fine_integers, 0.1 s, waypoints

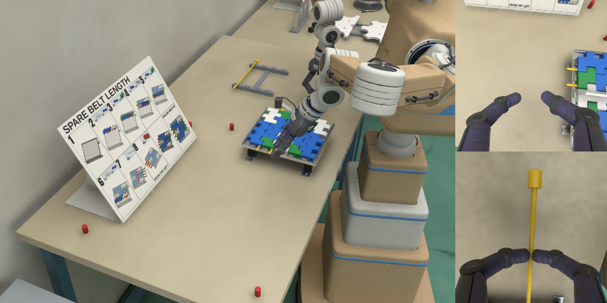R 256 -148 909, 0 2 -100, -96 29 0, 1, tips 0 -10 129, 0 8 130. L 387 289 1003, 49 -7 -87, -13 -99 0, 28, tips 0 22 146, 0 -22 146. Base. Camera 385 1375 1830, 10 -78 -61, -99 -12 0
25637,-14772,90854,-18626,25116,204,133,0,-955,12944,0,839,12973,38704,28932,100340,29952,-2021,7981,2753,0,2235,14615,0,-2177,14617,0,0,0

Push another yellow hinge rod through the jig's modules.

25844,-13957,90878,-18649,25095,200,0,0,-733,12834,0,519,12772,38711,28856,100359,29947,-2019,7983,2774,0,2271,14566,0,-2213,14626,1,-2,-2
